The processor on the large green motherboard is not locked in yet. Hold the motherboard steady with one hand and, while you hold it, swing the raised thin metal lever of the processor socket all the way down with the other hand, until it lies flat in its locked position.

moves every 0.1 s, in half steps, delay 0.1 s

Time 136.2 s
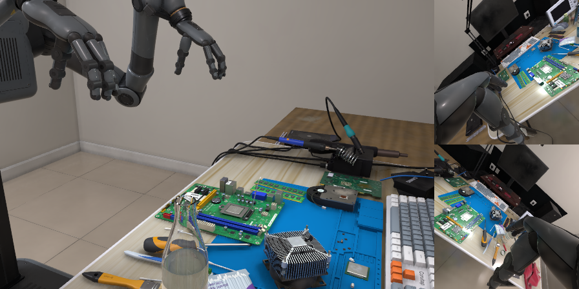C519 R446529398499600500591501459096t517487622i529606624m506607625r482607621e367542371 L489536495499600500409499540096t517513622i529394623m506393625r482393621e431559545

hold
Lt507496501i500497499m500499500
Lt537474501i501488494m500491498r500496499
Lt557444488i503473483m500475493r499487495
Lt549420467i504469477m500467487r497473485
Lt509414454i503477481m500471484r497471480
Lt482438464i501489489
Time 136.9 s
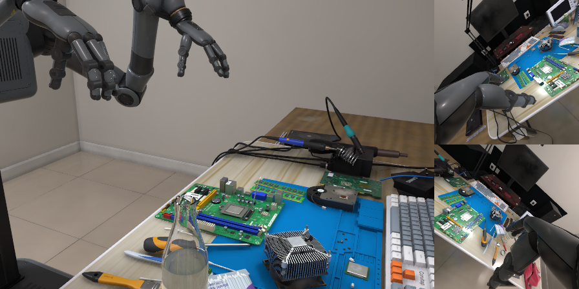C519 R446529398499600500591501459096t517487622i529606624m506607625r482607621e367542371 L489536495499600500409499540063t582444601i532367607m506362615r480372611e431559545

Lt483472484i501495494m500490491r499491492
Lt490493498i500498498m500496496
Lt496508508i498520515m500522514r501510509
Lt490522513i494554526m500570518r505550521
Lt480535510i492576519m500597485r508589499
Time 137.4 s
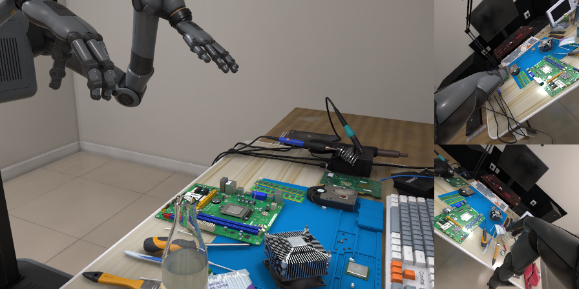C519 R446529398499600500591501459096t517487622i529606624m506607625r482607621e367542371 L489536495499600500409499540018t562405581i531376614m506366616r479366606e431559545

Lt468543500i494561505m500575457r507583460
Lt471534493r503546452
Lt483518494r500512471
Li500502500m500502493
Lt493501495i500502500m500500495r500500494
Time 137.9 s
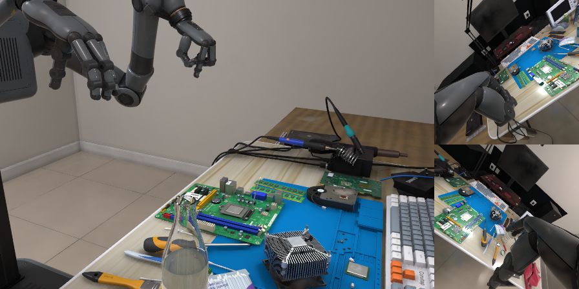C519 R446529398499600500591501459096t517487622i529606624m506607625r482607621e367542371 L489536495499600500409499540000t528454584i524448625m506456580r487460571e431559545

R511502504500498500500t500505502i499494501m500494500r501494500e502492496 L506504489499502498500t497502497e501496504
R529506509500496500500t500511502i499489501m500488500r501488500e505476493 L518508474499506498500t499502499i500503499e505488515
R553512515500492500500i499489500m500488500r501489500e509460489 L532516457497512497500t499501499i500502499e511476525
R572520520500488500500t500511500i499488500m500488500r501489500e520462499 L546524440495516494500e513476515
R581528520500486500500t500510500i499488500m500488500r501488500e530480514 L551528430495518494500i500501500
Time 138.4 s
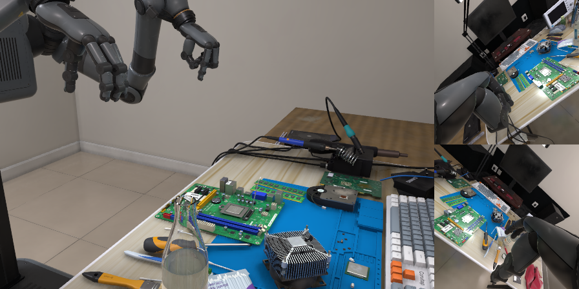C519 R454531400499600500593501463079t517498624i528593624m506595625r483595621e370535370 L494539488501600499411502546000t524456581i524452624m506456575r487460567e433555548

R584536521502484499500t500510499i499487500m500488500r501489500 L552528426493518492500i500503499
R581544520502486499500t500511500i499488500m500488500r501488500 L552528426493518492500i500501500
R575550520500486497500t500511500i499488500m500488500r501488500 L552530426493518492500i500501500
R569556519500486497500t500511500i499488500m500488500r501488500e529518533 L551530427492518494500i500499500
R564562516499486498500t500510500i499488500m500488500r501488500e524522534 L550532426492518494500
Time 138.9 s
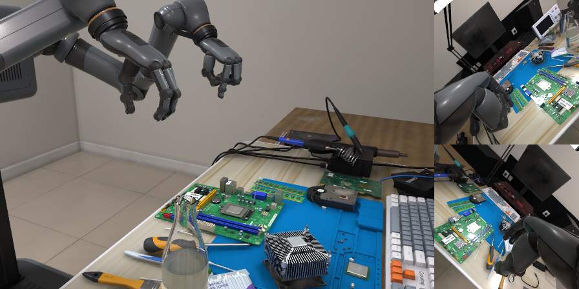C519 R476542405499600500597501476042t517515624i526573625m506575625r485575621e380536378 L509547468505600493421508560000t523456580i523453624m506456575r487460567e437552538

R557570514499486498500t500510500i499488500m500488500r501487500 L550534426492518491500
R550574512500486497500t500510500i499494500m500488500r501488500 L548536427494518490500i500501500
R543580510500486497500t500511500i499494500m500494500r501494500 L548538427493518492500i500502500
R539584509502484499500t500506500i500499500m500499500r500497499 L547540426493518492500i500501500
R532588507502484499500t501508498i499492498m500496499 L544544428493518492500i500499500
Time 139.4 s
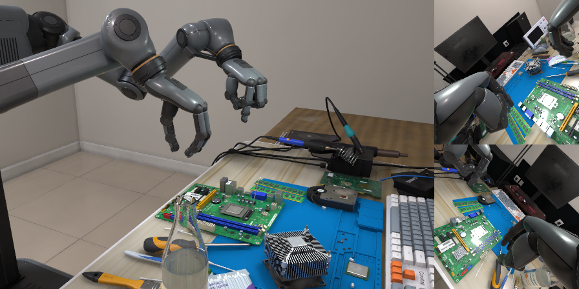C519 R490562408499600500599501489012t517531624i525560625m506559625r486559621e384541386 L522557448509599487433516572000t523456580i523454624m506456575r487460567e440547524

R524590503499486498500t500502500i500498500m500498500r500499500 L542546429492520491500
R518590503499486498500t500504499i500498499m500499499 L538552433492518491500
R514590501502486499500t500511496i500495498m500497498 L530562437493518492500
R508576501502488499500t499500500i500501500m500500499 L519558452496516493500
R506550500t500504499i500498500m500499500 L509542471498510494500
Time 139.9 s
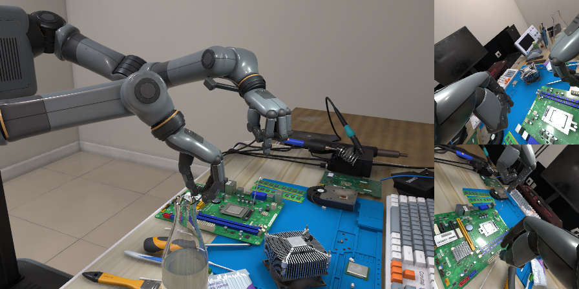C519 R496586409499600500600501502000t517540621i524554623m506556623r486558621e384547391 L532572430512597480448523582000t523457581i523453624m506456575r487460567e441538507

R501526502499496498500t501508498i500496499m500498500 L501522489497504497500
Rt502511496i499494497m500497499 L499506498
R498500501500500500500t500495502i500504501m500502501 L500502500499500498500
hold
L499500498
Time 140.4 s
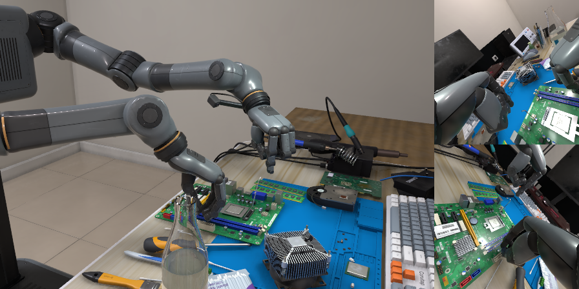C519 R496591409499600500600501505000t517541622i524555624m506556624r486558621e384548392 L533576428513597478451526583000t523457581i523453624m506456575r487460567e441538505

R502506499
R503520497
R503528497
R503526497
R502518499
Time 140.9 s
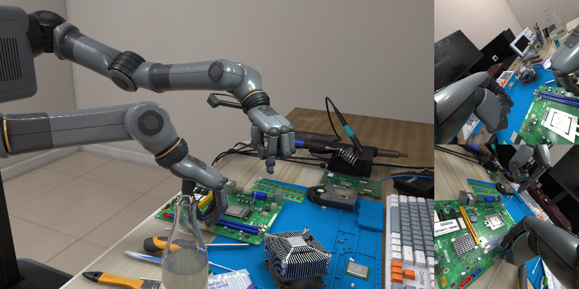C519 R497595408499600500600501505004t517536623i524557624m506557624r486558621e385549393 L533576428513597478451526583000t523457581i523453624m506456575r487460567e441538505

hold
R499516498
hold
R499514498
Rt500500501m500501501
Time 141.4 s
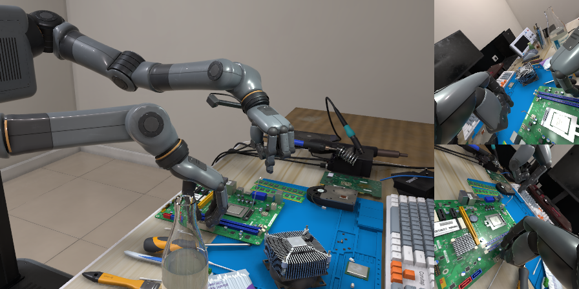C519 R497595409499600500600501505004t517536624i524557624m506557625r486558621e385549393 L533576428513597478451526583000t523457581i523453624m506456575r487460567e441538505

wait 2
Rt500499500 L503506497
L503520495
R500514497m500501500 L502534493
L493536498
L485530505
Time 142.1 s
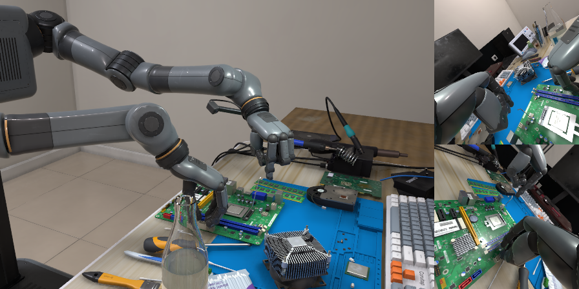C519 R497595409499600500600501505005t517536624i524557624m506557624r486558621e385549393 L532581427513597478451526583000t523457581i523453624m506456575r487460567e440540504

R499512498 L481518511
L475504514
L466500516
L460500518
L456506519
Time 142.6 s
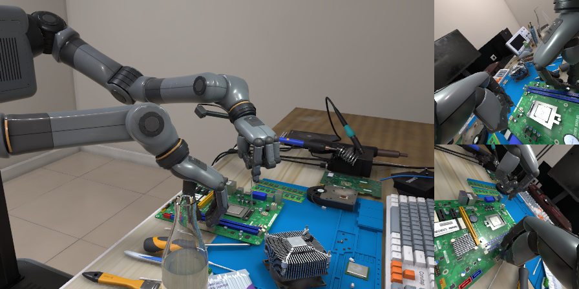C519 R497595409499600500600501505005t517536624i524557624m506558624r486558621e385549393 L524582431514597478451526583000t523457581i523453624m506456575r487460567e436552515

L459514520
L462522517
L463528516
L468536515
L474540512
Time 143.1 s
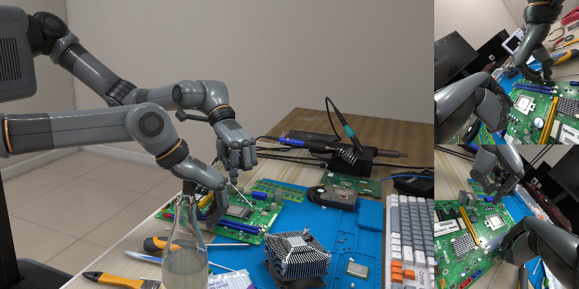C519 R497595409499600500600501505005t517536624i524557624m506558624r486558621e385549393 L513588436514597478451526583000t523457581i523453624m506456575r487460567e430563525

Rt501500500 L482540507
L488536505
L494528502
L498518501
L500510500
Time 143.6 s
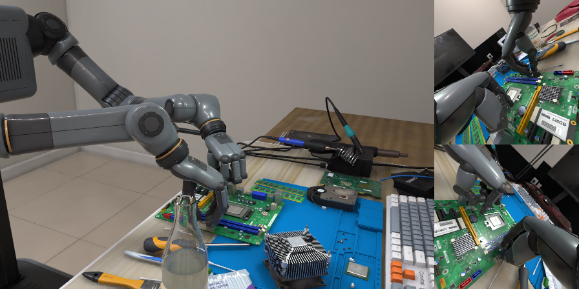C519 R497595409499600500600501505005t517536623i524557624m506558624r486558621e385549393 L509596437513597478451526583000t523457581i523453624m506456575r487460567e426567527

hold
Rm500501501
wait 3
L504502499
hold
hold
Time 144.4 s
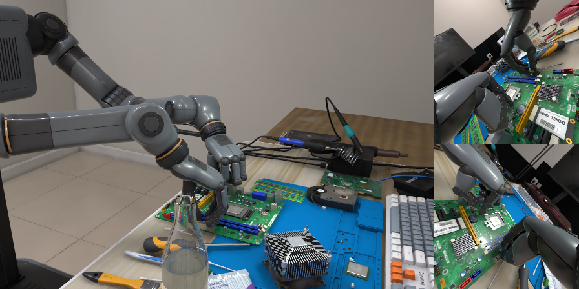C519 R497595409499600500600501505005t517536623i524557624m506558625r486558621e385549393 L510597437513597478451526583000t523457581i523453624m506456575r487460567e426567527

hold
R497494497500502500500t501494500i501506500m500508500r499506500 L501484502
R497474497500504500500t501486500i501512500m500512500r499511500 L503464503500498500500
R495444497500506500500t500483500i502516500m500516499r499510500 L501440510500494500500
R489422499500508500500t499483500i502517500m500515500r499512500 L499422520500492500500
R482418497500510500500t499484500i502517500m500517500r499515500 L499420533500492500500
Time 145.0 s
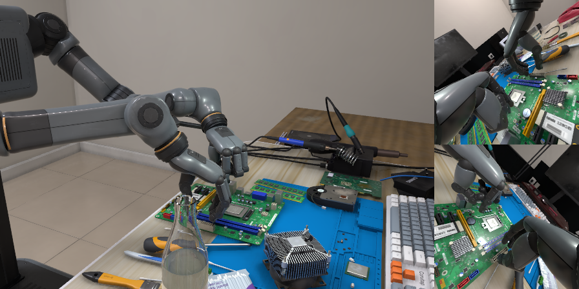C519 R496587408499600500600501501034t517521624i526571624m506572624r485569621e384547390 L510587439514597478448526582000t523457581i523453624m506456575r487460567e428565529

R478422495501508502500t500483500i502517500m500517500r498520500 L501428544500492500500
R469426495501508502500t500483500i502517500m500517500r498517501 L502438554501492502500
R459430493500508500500t500483499i502517500m500517500r498519500 L502446564501492502500
R450436491498508501500t500484498i501512500m500516500r499515499e476490466 L502454572500492500500
R446444489500508503500t500490498m500510500r499510499e474490467 L502462572500494500500
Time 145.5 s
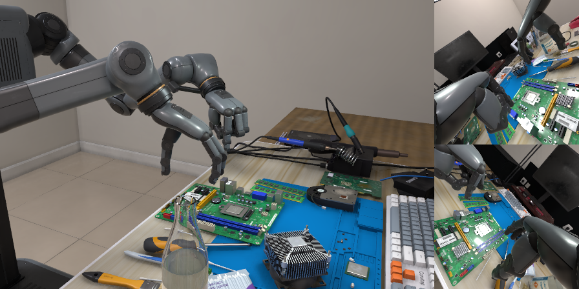C519 R488566407500600500600500493089t517494623i529601625m506600625r483598622e380544383 L511569453516597479442526577000t523457581i523453624m506456575r487460567e429564539

R457462492501506502500i500504499r499507499e478496474 L503476556500496500500
R472482495501504502500 L503488534500496500500
R486494496r500502500 L500498516
R496498498 L501498504
L500500500
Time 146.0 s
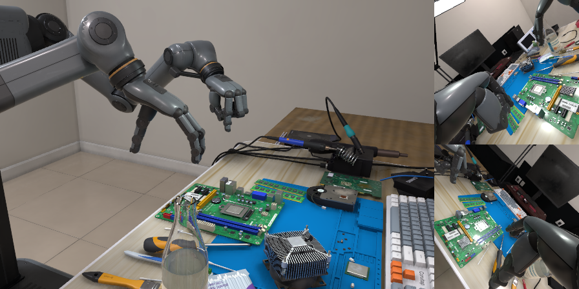C519 R479559405499600500599501489096t517487622i529606624m506607625r482607621e376543379 L511564464517597480439526575000t523457581i523453624m506456575r487460567e428563544

hold
hold
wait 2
L497498500
hold
hold
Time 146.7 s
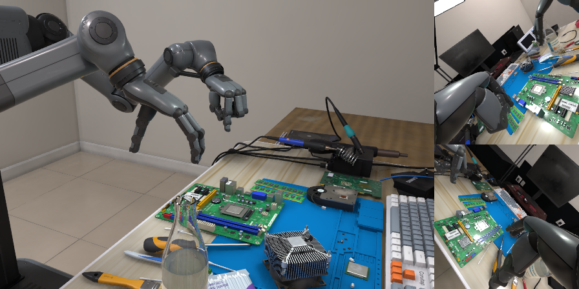C519 R479559405499600500599501489096t517487622i529606623m506607625r482607621e376543379 L511564464517597480439526575000t523457581i523453624m506456575r487460567e428563544

hold
hold
hold
L500500500
hold
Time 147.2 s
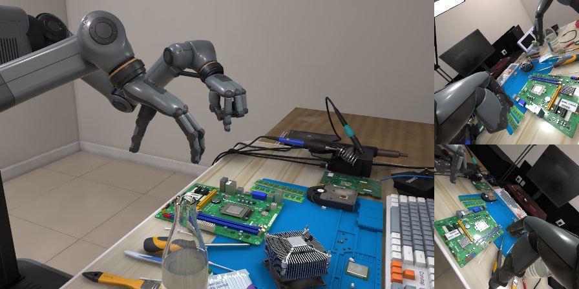C519 R479559405499600500599501489096t517487622i529606623m506607625r482607621e376543379 L511564464517597480439526575000t523457581i523453624m506456575r487460567e428563544

hold
hold
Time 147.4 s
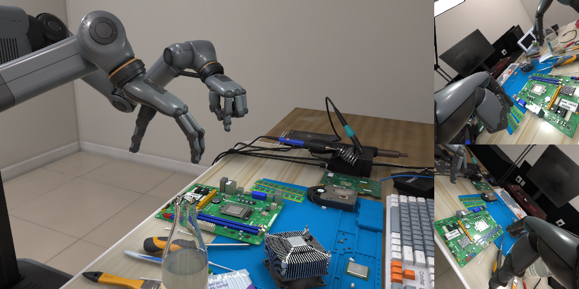C519 R479559405499600500599501489096t517487622i529606623m506607625r482607621e376543379 L511564464516597480439526575000t523457581i523453624m506456575r487460567e428563544

hold
hold
hold
hold
hold
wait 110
done
